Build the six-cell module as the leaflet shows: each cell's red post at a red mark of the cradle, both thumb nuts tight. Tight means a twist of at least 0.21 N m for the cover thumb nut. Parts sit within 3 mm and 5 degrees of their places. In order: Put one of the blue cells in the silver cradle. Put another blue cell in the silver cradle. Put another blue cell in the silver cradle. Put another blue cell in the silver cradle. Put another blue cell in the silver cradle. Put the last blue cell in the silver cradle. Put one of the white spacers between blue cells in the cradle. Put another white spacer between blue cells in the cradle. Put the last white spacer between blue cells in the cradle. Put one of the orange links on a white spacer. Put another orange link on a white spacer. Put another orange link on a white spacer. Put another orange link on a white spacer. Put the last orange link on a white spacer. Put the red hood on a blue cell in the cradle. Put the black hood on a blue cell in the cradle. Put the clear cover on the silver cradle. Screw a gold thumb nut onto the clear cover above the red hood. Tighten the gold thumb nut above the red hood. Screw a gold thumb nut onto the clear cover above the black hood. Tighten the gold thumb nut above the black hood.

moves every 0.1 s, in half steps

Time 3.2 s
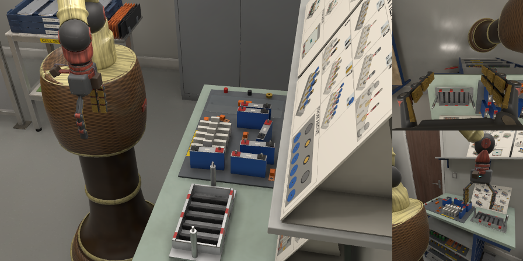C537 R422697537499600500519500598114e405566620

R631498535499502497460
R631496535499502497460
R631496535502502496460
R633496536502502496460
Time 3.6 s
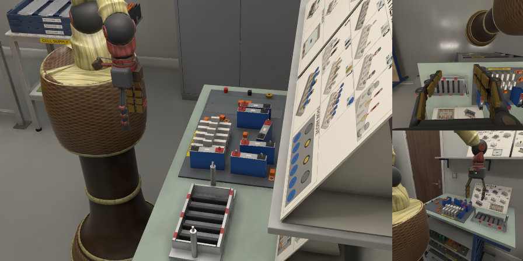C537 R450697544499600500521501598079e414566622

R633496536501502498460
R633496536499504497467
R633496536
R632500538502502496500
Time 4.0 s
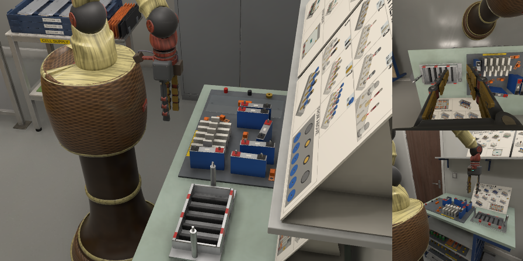C537 R477696551499600499523501597043e425568622

R630506537502502496500
R627524534
R623540532499502497500
R617560531501504498500
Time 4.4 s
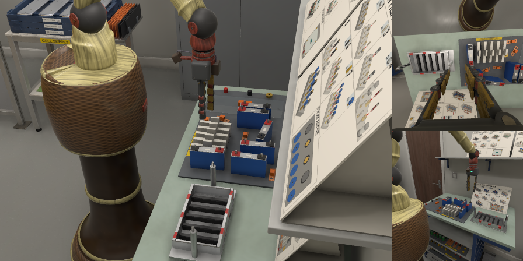C537 R504703558499600499525501597041e439574619

R611574531
R605584530
R601586529500502496500
R589592526
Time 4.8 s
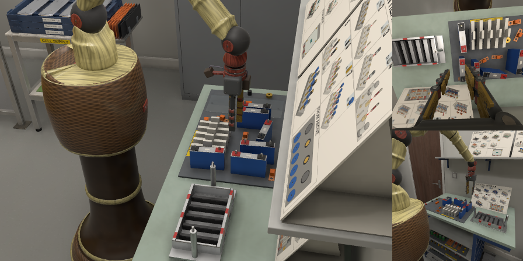C537 R526720564499600500526500596041e457587615

R570594520499502497500
R542586514
R519570506
R503544503
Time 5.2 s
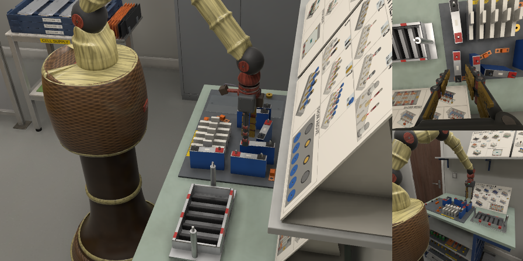C537 R535738566499600500527500596041e468599612

R495520502
R497502501
R497500501
hold
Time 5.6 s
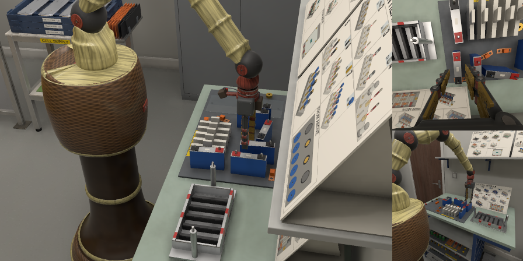C537 R534739566500600500527500596041e469601611

hold
hold
hold
R496494505
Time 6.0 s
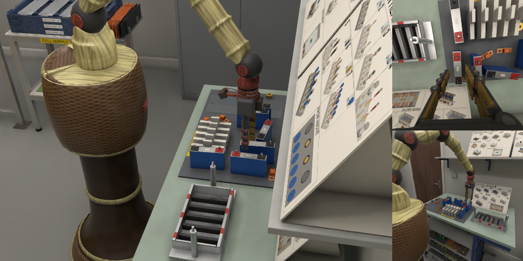C537 R534739566500600500527500596041e469601611

R496492505
R496492505
hold
hold
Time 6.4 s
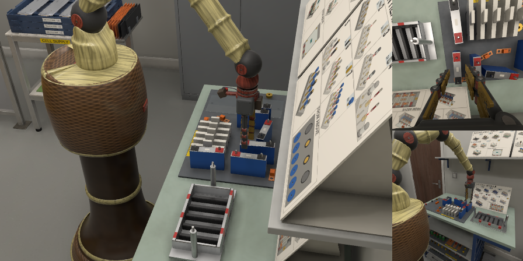C537 R534739566500600500527500596041e468600611

R504502500500498500500
R510510498500496500500
R512528499
R507546499
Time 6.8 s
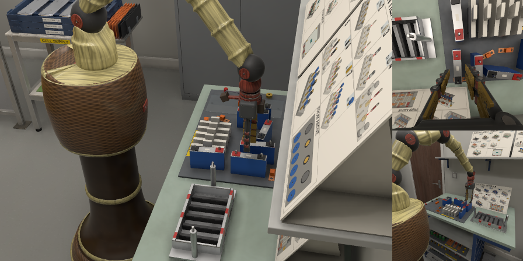C537 R536743565499600500525500597041e470603610

R502556501
R499556502499498497500
R498540504
R496524505
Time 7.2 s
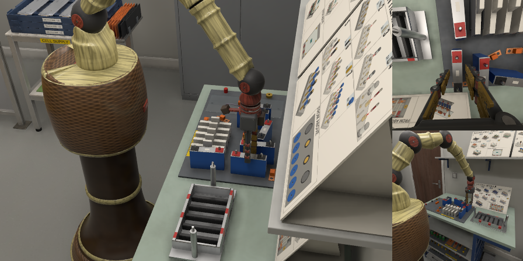C537 R537754565500600500524500597041e474610608

R497508503
hold
hold
R499496502500500500474
hold
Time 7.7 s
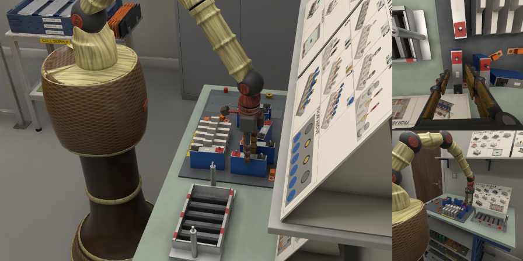C537 R536755565500600500524500597041e474611607

hold
hold
hold
hold
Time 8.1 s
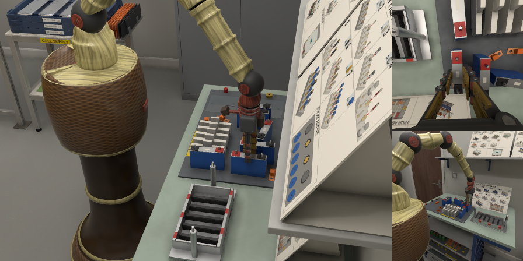C537 R536755565500600500524500597026e474611607

hold
hold
hold
hold
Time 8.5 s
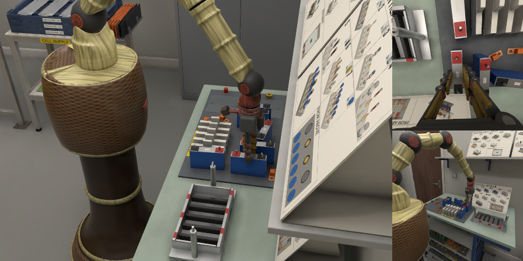C537 R536755565500600500524500597025e474611607

R497484503
R497466503
R500422500498502499500
R498384499500506500500
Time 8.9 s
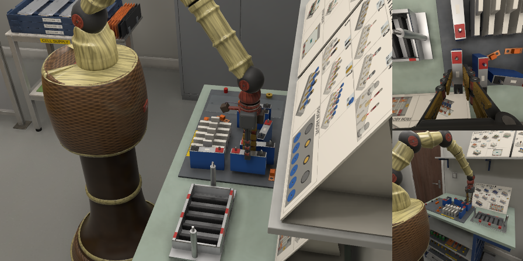C537 R536749565500600500525500597025e472607609

R493356491500520500500
R480356480500538500500
R473374462500566500500
R463406451500588500500
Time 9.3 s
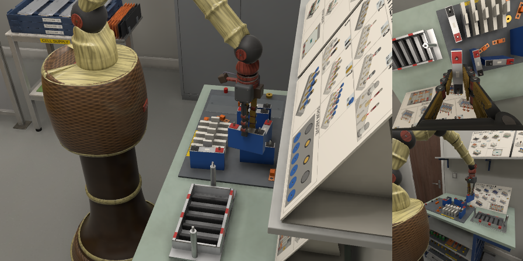C537 R533722561500600500549500587025e463593612

R458446442500602500500
R456472441500606500500
R454490445499608502500
R455492443497608501500
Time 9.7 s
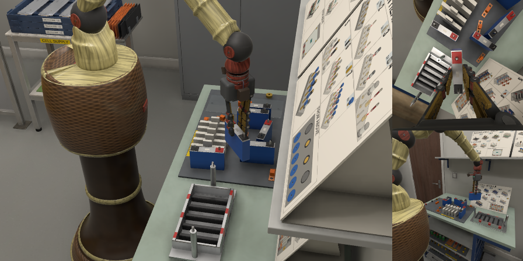C537 R524716549500600500595500530025e457590608

R452492444498606499500
R452490444498606499500
R452490444500606500500
R455492443500606500500
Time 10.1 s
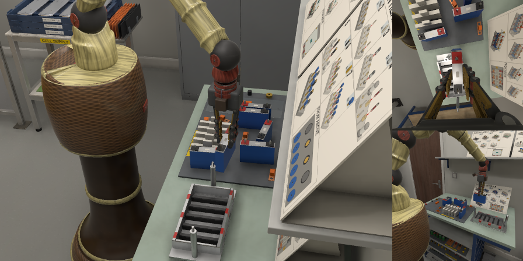C537 R515716537500600500589500455025e453591602

R455494443498606499500
R455498443497606501500
R454510445497606501500
R455528448499604502500
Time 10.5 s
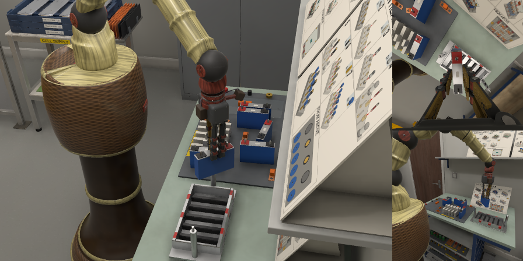C537 R506717524500600500534500406025e449594595

R459554454500592500500
R467574461498574499500
R478578480498546499500
R490566493498522499500
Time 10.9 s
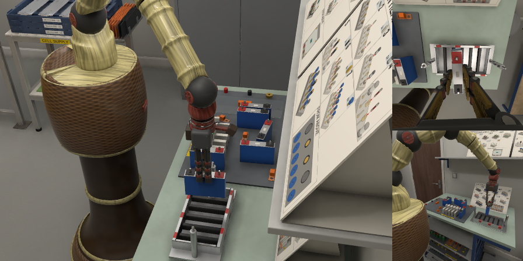C537 R499732515500600501481501402025e449603587

R497540501
R498518505
R498500504
hold
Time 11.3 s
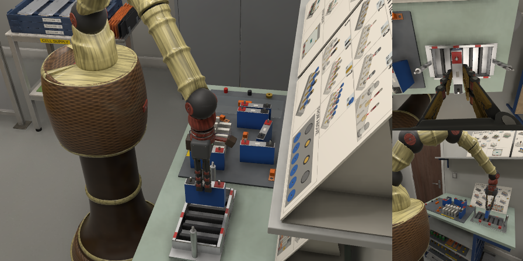C537 R499739515500600500478500402025e450606585

hold
hold
R500498504
R502502505500502500500
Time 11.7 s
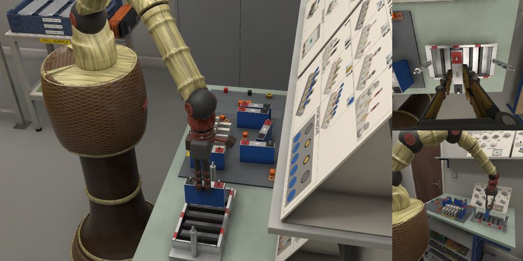C537 R499739515500600500478500402025e450607585

R502512505
R502520505
R500524504
R499524502
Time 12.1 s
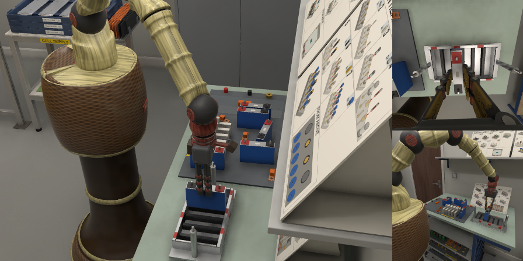C537 R500744516500600500477500403025e452610584

R497524501
R497526503
R496532505
R500536504
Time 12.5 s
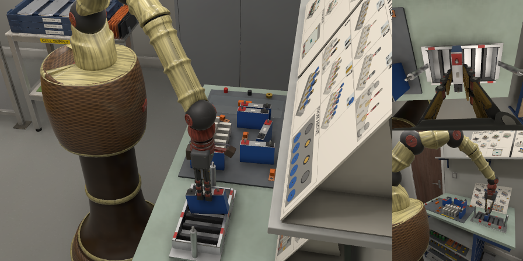C537 R499749516502600500477500403026e452613582

R503534503
R504526502499500502500
hold
hold
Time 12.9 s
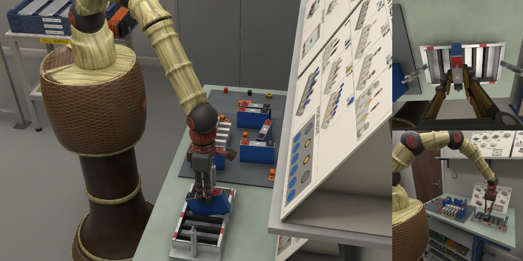C537 R499751516500600500476500403025e453615581

R504514502
R504506502
R504490502
R504474502
